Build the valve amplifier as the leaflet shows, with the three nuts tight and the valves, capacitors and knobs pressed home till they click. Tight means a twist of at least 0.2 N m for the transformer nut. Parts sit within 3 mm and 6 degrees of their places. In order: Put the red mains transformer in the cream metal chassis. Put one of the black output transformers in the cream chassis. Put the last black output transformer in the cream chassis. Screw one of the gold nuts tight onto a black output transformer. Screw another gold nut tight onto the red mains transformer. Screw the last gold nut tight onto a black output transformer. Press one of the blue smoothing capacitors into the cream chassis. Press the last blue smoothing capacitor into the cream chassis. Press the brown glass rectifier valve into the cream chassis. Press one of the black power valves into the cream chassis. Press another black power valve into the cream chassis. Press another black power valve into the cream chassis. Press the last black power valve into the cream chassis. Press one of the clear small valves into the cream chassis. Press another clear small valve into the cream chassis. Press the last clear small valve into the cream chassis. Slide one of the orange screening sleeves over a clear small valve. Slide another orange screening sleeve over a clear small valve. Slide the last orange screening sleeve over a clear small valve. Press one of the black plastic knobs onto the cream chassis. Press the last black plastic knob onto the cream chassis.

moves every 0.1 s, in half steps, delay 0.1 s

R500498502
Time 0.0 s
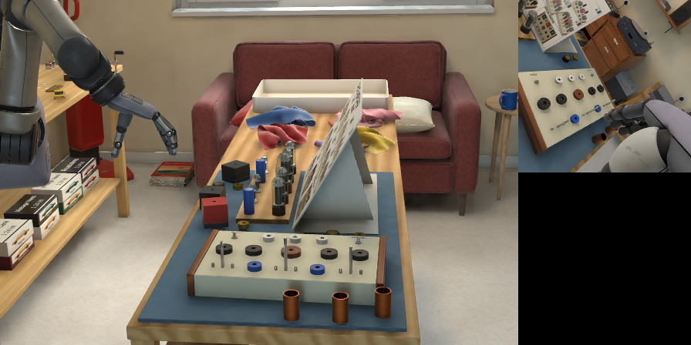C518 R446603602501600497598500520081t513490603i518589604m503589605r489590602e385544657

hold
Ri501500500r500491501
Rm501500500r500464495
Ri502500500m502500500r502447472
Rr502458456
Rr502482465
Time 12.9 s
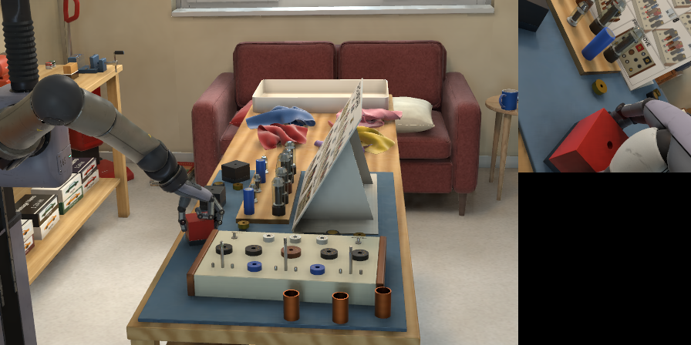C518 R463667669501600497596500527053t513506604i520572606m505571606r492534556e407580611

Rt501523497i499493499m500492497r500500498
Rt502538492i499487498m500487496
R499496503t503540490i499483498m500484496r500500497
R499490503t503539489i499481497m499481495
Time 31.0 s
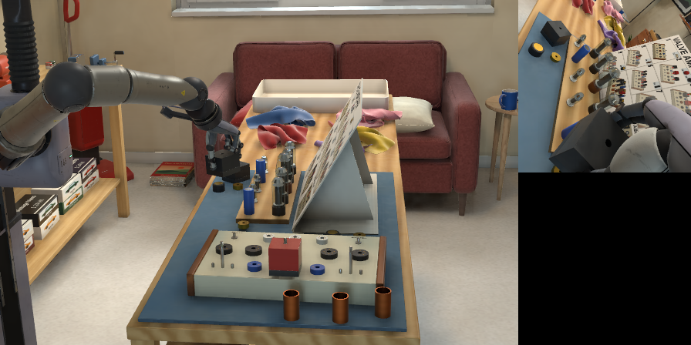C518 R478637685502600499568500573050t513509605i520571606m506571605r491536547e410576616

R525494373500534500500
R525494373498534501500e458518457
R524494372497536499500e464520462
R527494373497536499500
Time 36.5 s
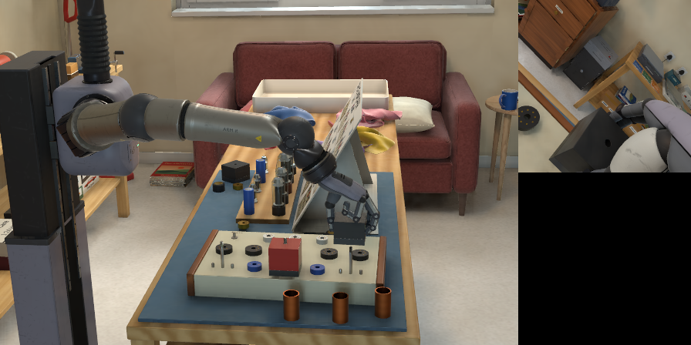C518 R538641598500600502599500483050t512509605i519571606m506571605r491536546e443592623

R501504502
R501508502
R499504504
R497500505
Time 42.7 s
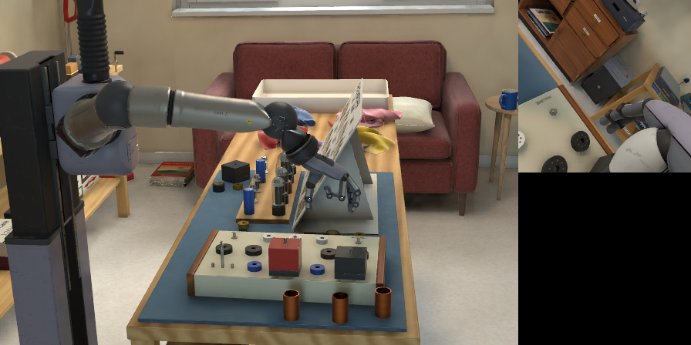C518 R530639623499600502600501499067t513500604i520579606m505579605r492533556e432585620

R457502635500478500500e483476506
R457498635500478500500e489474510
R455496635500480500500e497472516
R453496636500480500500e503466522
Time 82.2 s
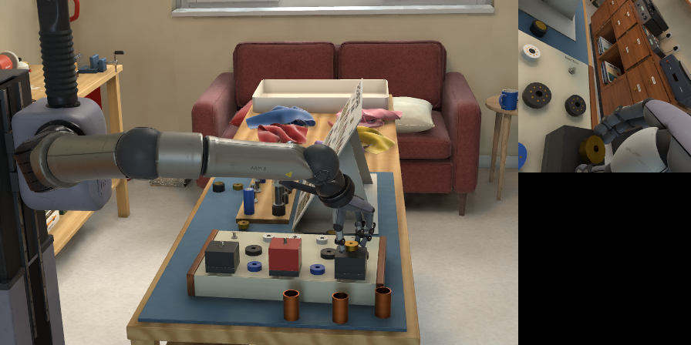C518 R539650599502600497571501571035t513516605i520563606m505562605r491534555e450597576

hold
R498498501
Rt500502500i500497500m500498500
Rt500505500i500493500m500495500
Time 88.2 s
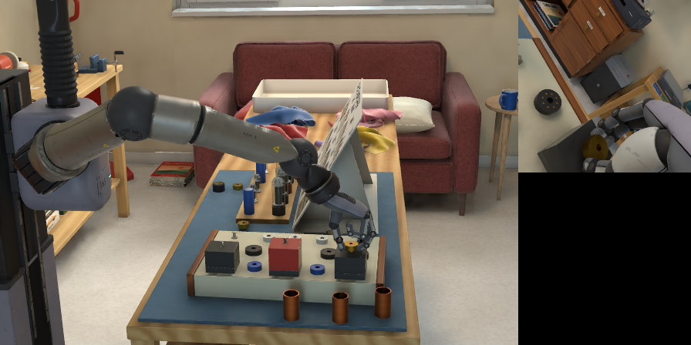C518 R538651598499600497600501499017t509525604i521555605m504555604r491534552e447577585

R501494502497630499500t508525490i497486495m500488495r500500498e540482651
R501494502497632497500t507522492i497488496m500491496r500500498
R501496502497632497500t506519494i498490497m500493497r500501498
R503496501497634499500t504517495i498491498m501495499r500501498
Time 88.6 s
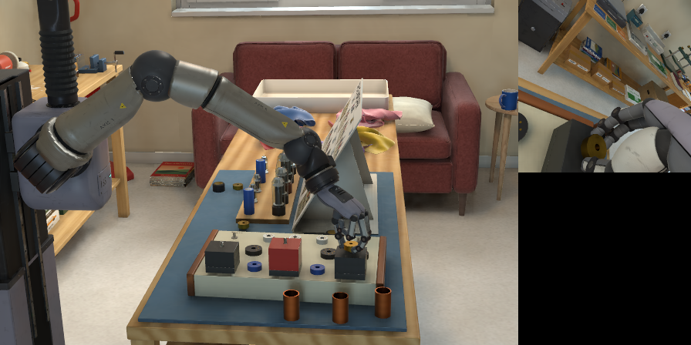C518 R537650598498600498573500431017t512524604i520555605m504553604r491534550e453571610

R501496504497620499500t503516495i499492498m501497499
R502498506500580500500t504515495i499494498m500498499r500501499
R499498504500538500500t504513496i499495498m500499499r500501499
R499498503500512500500t505513497r500501499
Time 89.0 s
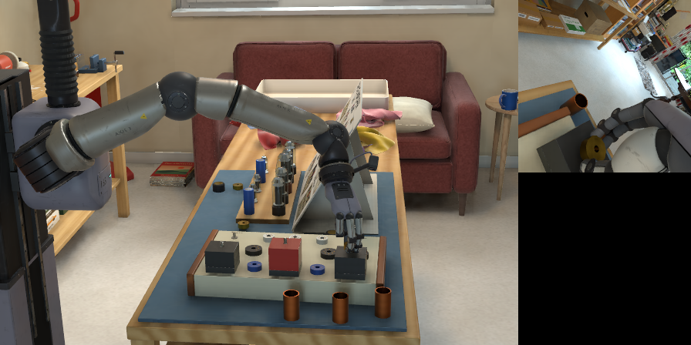C518 R537650598497600499511499401019t511523604i520554605m505554604r491535548e461584621

Rt506518495i499492498m500495499
Rt506525491i498488496m500492497
R501496502t503517495i499492498m500495498
R501496502500498500500t500503499i500498499m500499499
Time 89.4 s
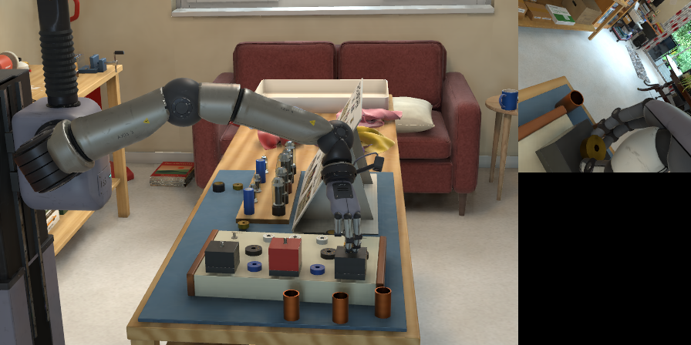C518 R537650598498600499506499400018t512523604i520555605m505553604r491536547e462586622

R503496501500484500500t500498500i500501500m500502500e494486489
R503496501501444502500t500497500i500503500m500503500
R499498503501404502500t500497500i500504500m500504500
R497498503501378502500t501496500i500506500m500506500r500500501
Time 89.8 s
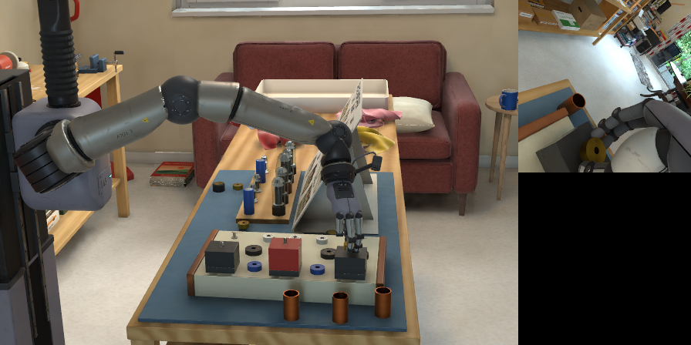C518 R537650598498600498516499401023t511519605i520556605m505555604r491536547e461583620

R493498504501370502500m500506501r500499504e447430423
R496498506503368501500i500503500r500498505e452458394
R497500505503368501500i500502500r500498506
R499500504502374499500m500501500
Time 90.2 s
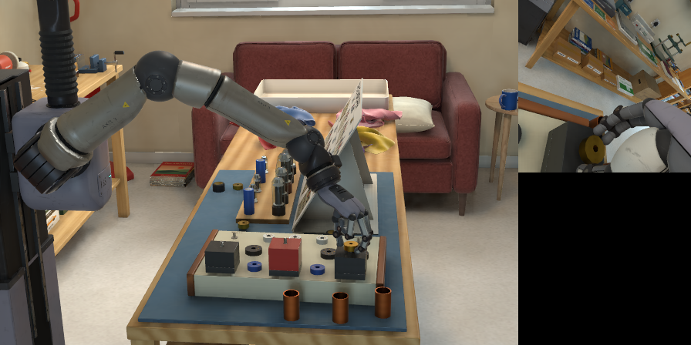C518 R538650598498600497579500438033t512516605i520561605m505561605r491535550e452570609

R499498504502380499500r500500503
R501498502502384499500
R501496497502386499500
R500496494501384497500r500500501
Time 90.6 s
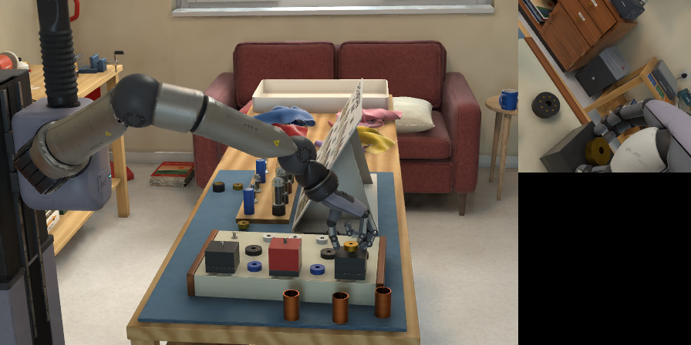C518 R538650599499600497600501507034t512515605i520563605m505562605r491534555e447578584

R498496494502380499500
R497498497502398499500
R496500501504434499500
hold
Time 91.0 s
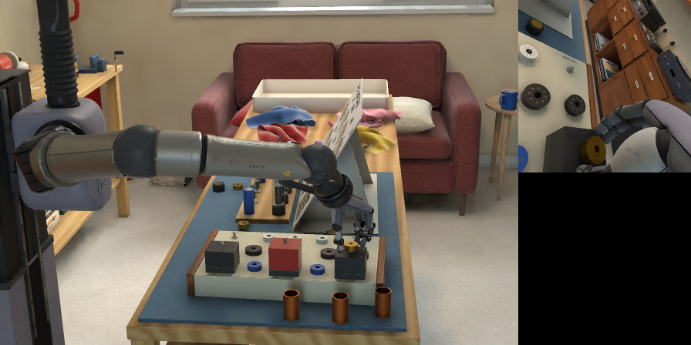C518 R539650599501600497573501568035t512515605i520563605m505562605r491534556e449596576

R497498503t501501500
hold
hold
R501498502498502501500t500505500i500496500m500495500
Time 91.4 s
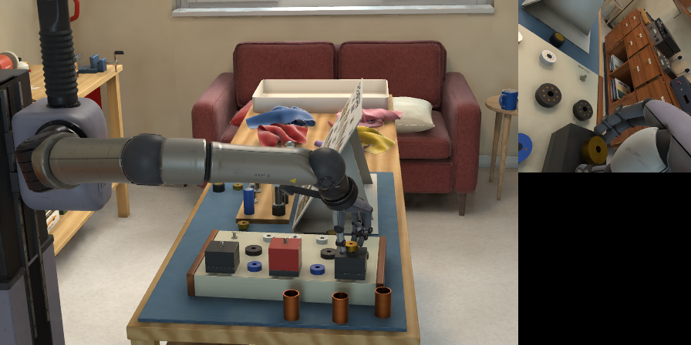C518 R538650599502600499564499577034t513516605i520563605m505562605r491534556e451599577

hold
R500496500t500505500i500496500m500495500
R500496500499510498500t500504500i500496500m500495500
R501498502499544498500t500504500i500496500
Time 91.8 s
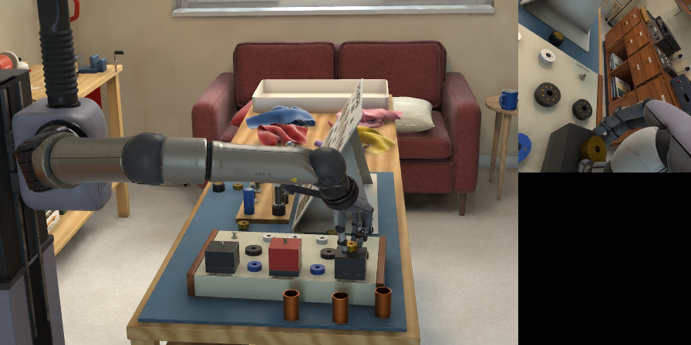C518 R539650599502600498564500577024t513521605i520558605m505557605r491534556e451599578

R499498503500584500500t500499500i500496500e463444479
R497498505500608500500t501510497i499497499m500496498r500500499
R497498505499612498500t503523492i499492497m500491496r500500497
R497498505499612498500t504533486i498487495m499485493e500390576
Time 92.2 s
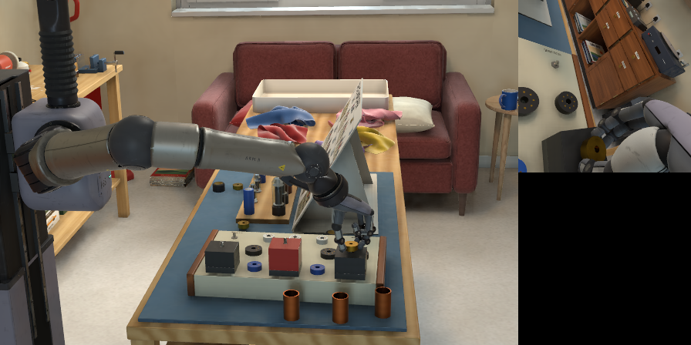C518 R539650599501600497592501539020t512522604i520555605m505555605r491534555e447591575

R499498504501612497500t504532485i498487495m499485493
R499496503501616497500t505533485i498486495m499483492r500500498
R500496500499622498500t505531486m500484493r500500498
R502496499497630499500t504529487i499487496r500500498
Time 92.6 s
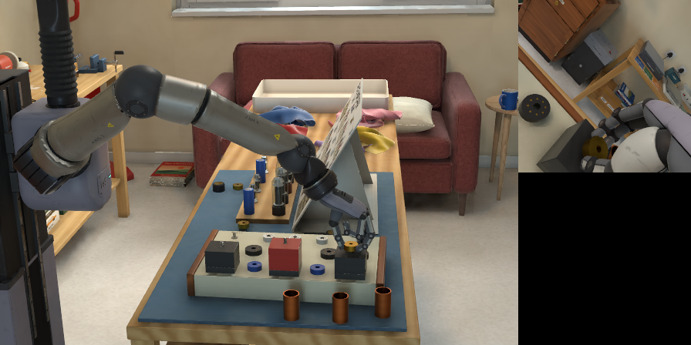C518 R538650598499600497596500473017t513525604i520554604m503555605r491534552e448573592

R503496501497634499500t503527489i498488496m501486494r500500498
R503496501497634499500t502522492i498491498m501489496r500500498e551552597
R503496501499634498500t502521493i498492498m501491496r500501498
R501496502499620498500t502519494i499494499m500492497r500501498
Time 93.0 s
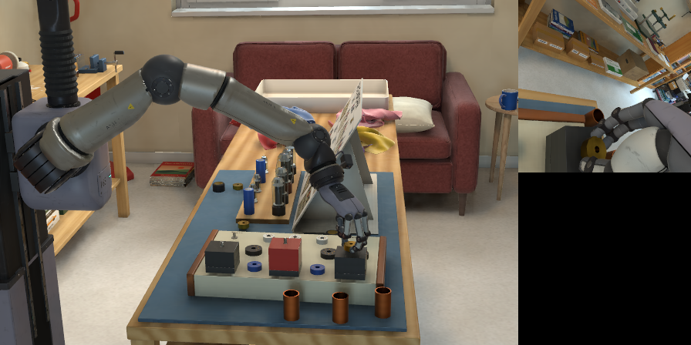C518 R538650598498600498549499413018t513523604i520554605m505554605r491534549e455573614

R499498503499580498500t502516495i499497499m500493497
R497498503t503513496i499499499m500495498r500501499
Rt504511497m500495498r500501499
R499496503501502502500t504513497m500494498r500501499
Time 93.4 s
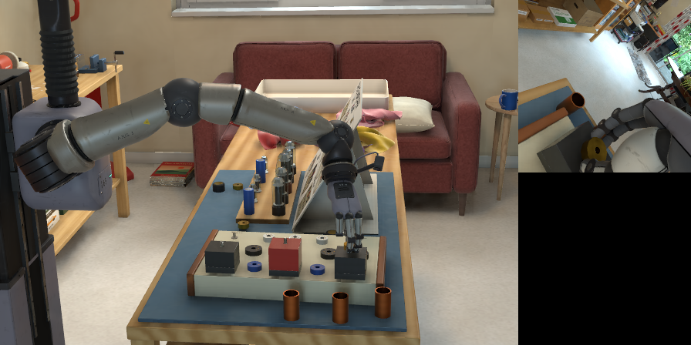C518 R537650598498600499507499400020t512522604i520554605m505555605r491535548e462585621

Rt503519494i499494498m500491496
Rt504527490i499490497m500488495
hold
Rt502517495i499494499m499492497
R499498503500498500500t500504499i499499499m499498499
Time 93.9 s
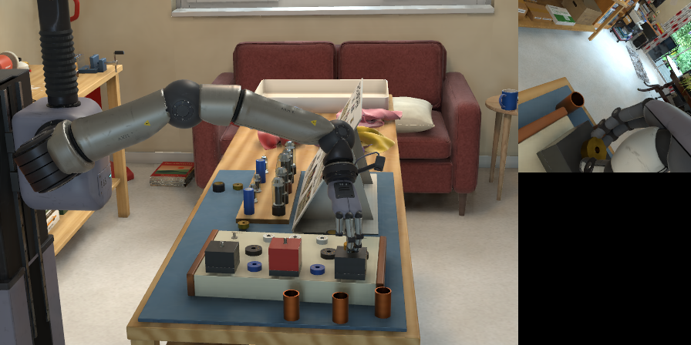C518 R537650598497600499506499400018t512523604i520554605m506555605r491536547e462586621

R500498500500484500500t500499500i500502500m500501500
R500498500500446500500t500497500i500503500m501503500
R498498501501406502500t501497500i500504500m500504500e458418461
R495498504501378502500t501496500i500506500m500506500r500500501
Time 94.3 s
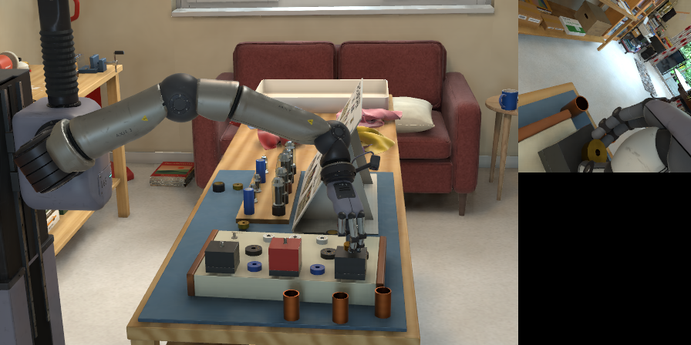C518 R538650598498600498523498403025t512519605i519556605m505557605r491536547e461583620

R494498506501368502500t500497500m500505500r500499504
R496498506503366501500i500503501r500498505
R496500506503368501500r500498506e455494365
R497500505503374501500
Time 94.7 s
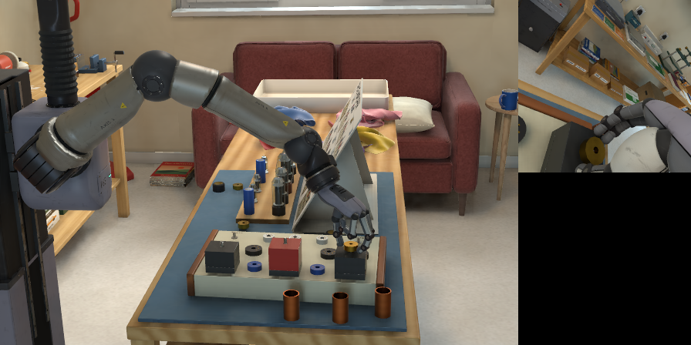C518 R538650598498600497585500447034t513516605i519562605m505562605r491534551e452570609

R499500504502380499500r500500503e466576334
R500496500500386500500t500501500i500501500
R501494496499388498500
R500494494502386499500r500500501
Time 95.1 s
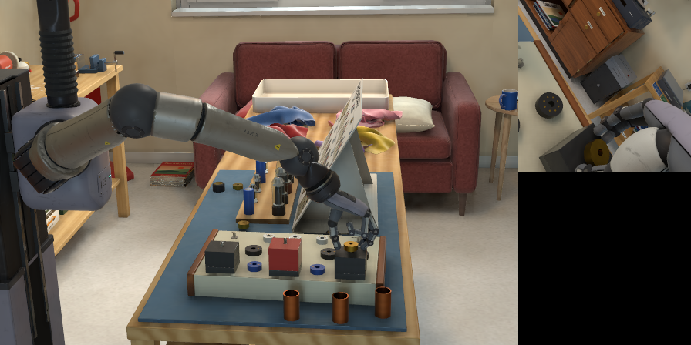C518 R539650599500600496599501515034t513516605i519562606m505562605r491534555e447579583

R499496496502382499500
R497498499504396499500
R496500501503432497500
R497500503502468499500
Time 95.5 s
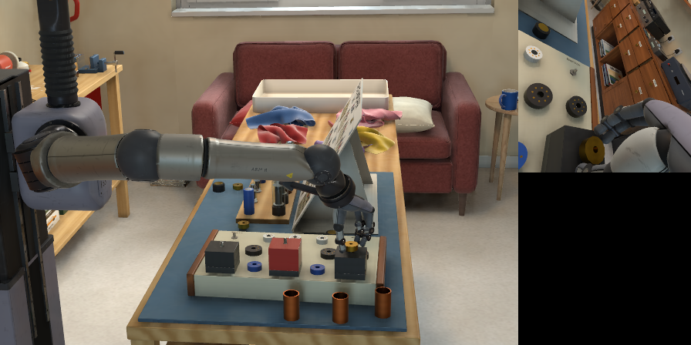C518 R539650599502600498570500572034t513516605i519563605m505562605r491534556e449597576

hold
hold
hold
Rt500506500i500495500m500495500
R498498501499502498500
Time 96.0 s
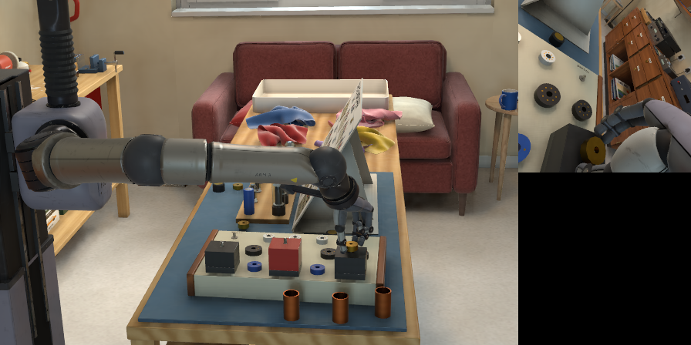C518 R539650599502600499564500577034t513516605i519563605m505562605r491534556e451599578

R498498501499504498500t500506500i500494500m500495500
R498498501500510500500t500505500i500494500m500495500
R499498503498544501500t500508498i500496499m500497499r500500499
R499498503498582501500t501519493i499492497m499492496r500500497e466446480
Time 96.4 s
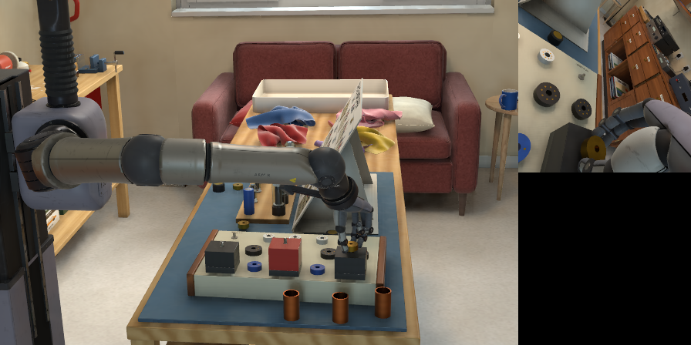C518 R539650599503600498565500576022t513522605i520557606m505557606r491534556e451599577

R499498503499608498500t503527489i499489496m499489495
R499498504501612497500t503527489i498488496m499488495
R500498506501612497500t503529487i498486495m500487494r500500498
R499498504502612499500r500500498e519384625
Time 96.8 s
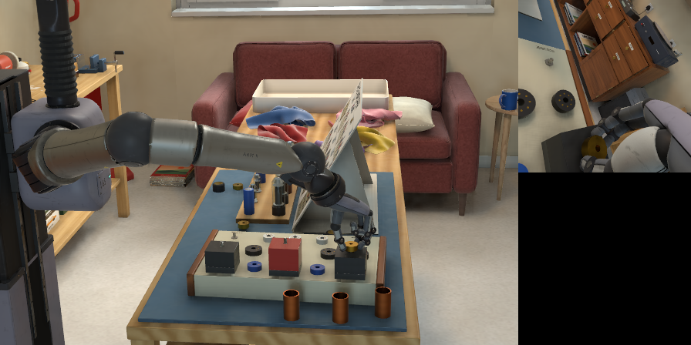C518 R538650598501600496595500531018t513525604i520555605m504556605r491534553e446587576

R501496502499616498500t504527488i498488496m500488495r500500498
R500496500499624498500t506525489i498489496r500500498
R501496497497630499500t506523491i498490497m500489496r500500498
R501496497497634499500t505521492r500501498e544522625
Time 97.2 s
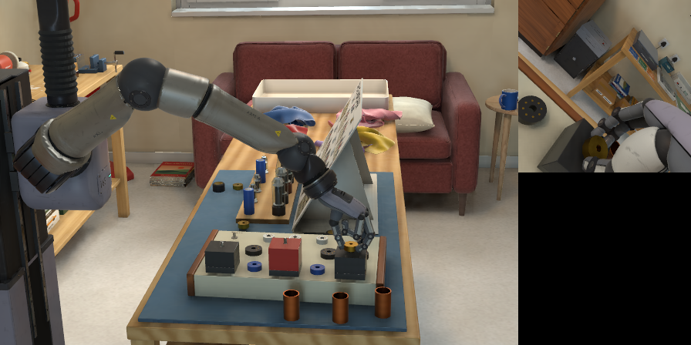C518 R538650598499600498594500465018t511525604i520555605m504556604r491534550e450570600

R502496499497634499500m500491496r500501498
R503496501499634498500t503521492i498490497m500492497e555584564
R501496502499620498500t503521492i498492497m500494497r500501499
R499496503500580500500t503520493i498493498m501494498r500501499
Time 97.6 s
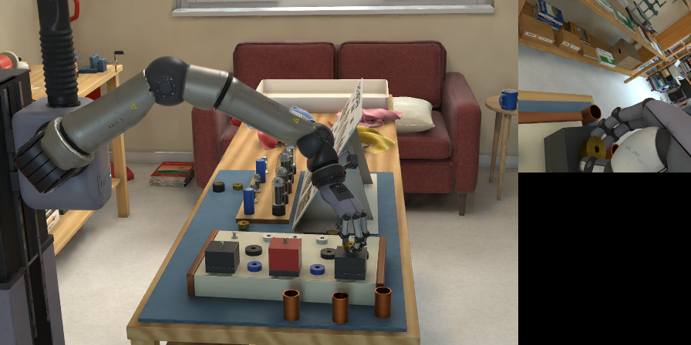C518 R537650598498600498540499409018t513523604i520554605m504554604r491535548e458576618

Rr500501499
R498496501500512500500t504522492m500493497
hold
Ri499492497
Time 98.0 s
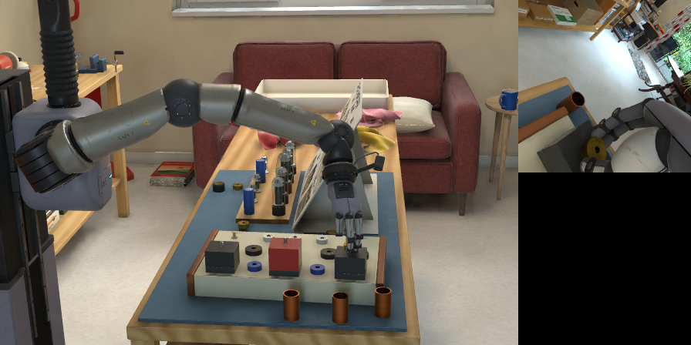C518 R537650598498600499507499400019t512523604i519555605m505555605r491536547e462586621

Rt503514496i499495498m500495498
R498498501501498502500t501503500i500499500m501499500
R498498501501484502500t500499500i500501500m500501500
R498498501501446502500t500498500i500503500m500503500
R499498503501406502500t500498499i500504500m500504500e458418463
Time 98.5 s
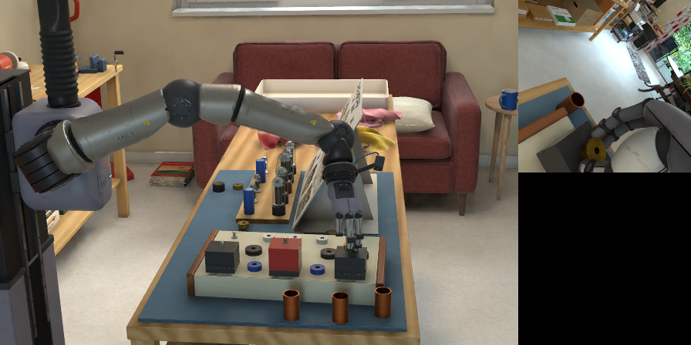C518 R537650598498600499508499400022t512521605i520555605m505556605r491536547e462585621

R497498503500378500500t500495499i500506500m500506500r500500501
R496500506501368502500t500496500r500499504
R496500506501366502500m501503500r500499504
R496500508503368501500t501500501i500501501r500499505e455494365
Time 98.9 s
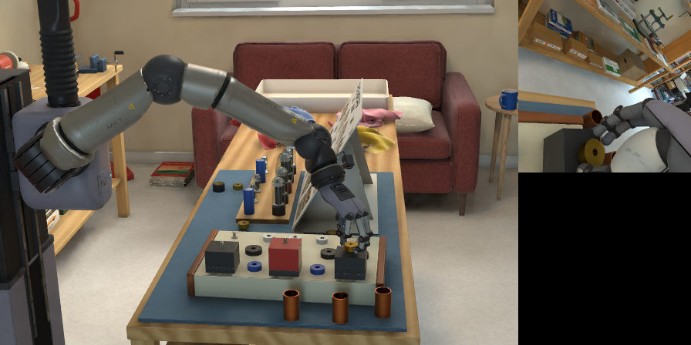C518 R538650597498600497565499424033t512516604i520561605m504561605r491536548e454572613

R498500507502374499500r500499504
R497498505502378499500t500501500m500500501r500499504
R498498501500382500500
R499496498500384500500
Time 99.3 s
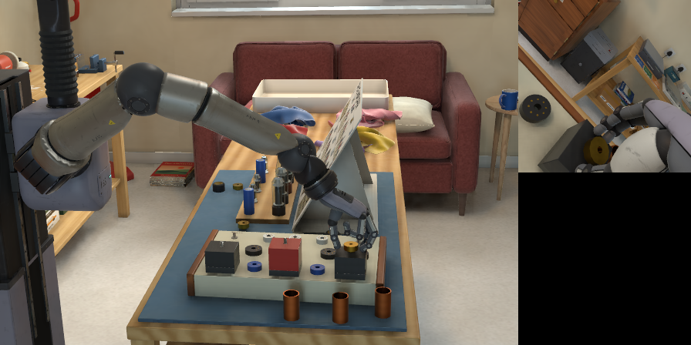C518 R538651599499600497599501490034t513516605i520562606m505563605r492534554e448574590

R501496496502384499500
R501496496502380499500
R499498498504398499500i500501500
R498498501504434499500
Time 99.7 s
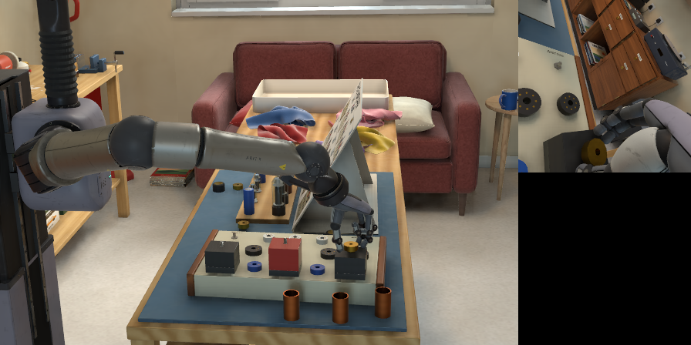C518 R539650599501600496583502556034t512516605i520562606m505562606r492534555e448593576

hold
hold
R496498501
hold
